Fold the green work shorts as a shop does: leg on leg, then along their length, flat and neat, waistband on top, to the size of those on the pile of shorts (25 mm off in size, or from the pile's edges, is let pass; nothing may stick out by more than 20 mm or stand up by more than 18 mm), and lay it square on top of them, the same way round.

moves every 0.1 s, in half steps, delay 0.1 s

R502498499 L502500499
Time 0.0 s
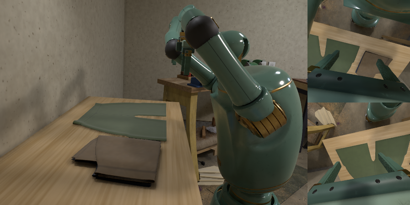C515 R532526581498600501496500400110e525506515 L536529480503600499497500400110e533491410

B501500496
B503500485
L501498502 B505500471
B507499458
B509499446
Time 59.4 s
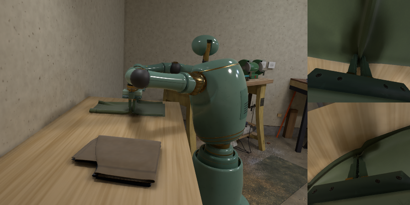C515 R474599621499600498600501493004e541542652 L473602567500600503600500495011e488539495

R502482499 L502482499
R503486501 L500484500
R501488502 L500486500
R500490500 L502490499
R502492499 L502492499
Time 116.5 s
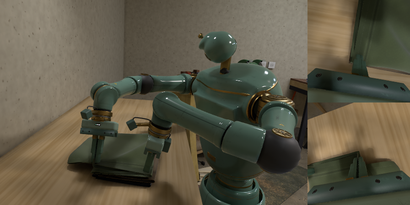C515 R460591405497592460401502512003e491545494 L498597402476597504511499599000e568551355

R487500499
R488500500
hold
L507506500
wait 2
R491500501
R496500501
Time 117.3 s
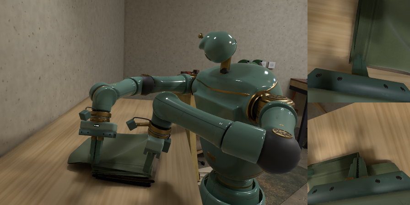C515 R460592404497592460401502512003e492545492 L498597402475597504511499599000e568551355

R498502501
R501502502
R503504501
R503504501
hold
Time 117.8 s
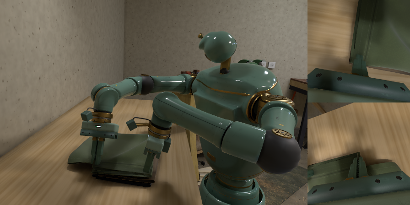C515 R461593404496591460401501513003e491545493 L498597402476597504511499599000e568551355

R500502500500502500514
R500500500500502500506
R497500499
R493500500500500500510
R489500502500500500515
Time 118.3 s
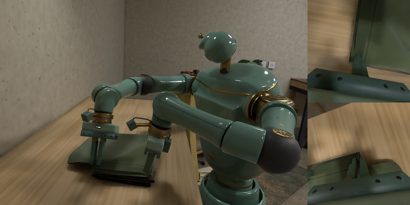C515 R460593404495591460401501514009e491546493 L498597402476597504511499599000e568551355

R491498501
R493498500
R496500501
hold
hold
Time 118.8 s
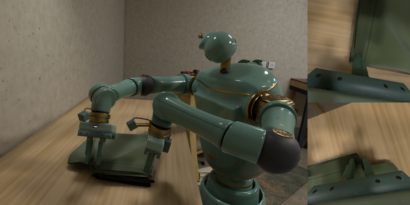C515 R458593405495591460401501514024e492546492 L499597402476597504511499599000e568551355

R500498500 L503504501
R498490501 L503496501500500500500
R499480503 L503484501
R501472504501498502500 L503474501499500503500
R503468508 L501470502499500506500
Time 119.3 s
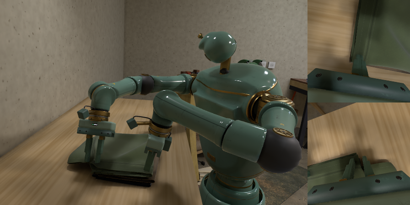C515 R458590405495592460401501513024e492545492 L499595402476597504511499599000e568550355

R503466512 L500468500500500507500
R504468517 L500468500500500507500
R505470523497500499500 L499468503501500509500
R509472528 L501470504502500513500
R510476534497498499500 L498474504503500515500
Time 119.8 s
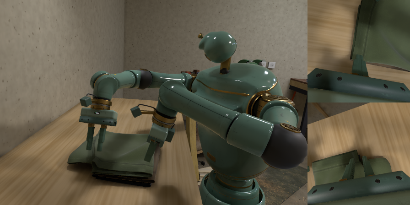C515 R459582409495591459401500513024e489540498 L498586402469595504511499599000e570547354

R511480536 L496476505503500515500
R510482537497500499500 L496480505503500515500
R510484537 L499482506501500516500
R511486536497500499500 L499486506502500513500
R511490531497500499500 L499488506502500513500
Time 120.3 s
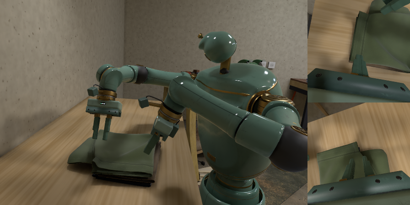C515 R461577419495590457401500513024e484537511 L498581403455589506512500599000e574548352

R509492528 L498488504502500511500
R508492523 L498490504501500509500
R507494514500500500500
L501498502
hold
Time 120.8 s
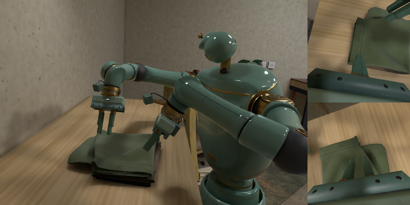C515 R463575425494590456401500513024e482536520 L497578404449586506511499599000e576549352

hold
R501498509 L502500511500500500514
R501494521 L504500521499500498517
R500490529 L504500528
R500490533 L504500531501500497509
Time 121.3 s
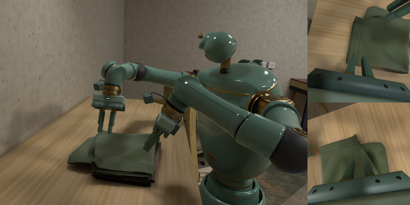C515 R463575428494590456401500513024e481535522 L497579407449586506511500599017e574548352

R504490536499500498500 L505500537501502497500
R505488540 L506500542499500496509
R504486543 L505502544
R502486544 L505502544501500497509
R502486544 L506502546499500496500
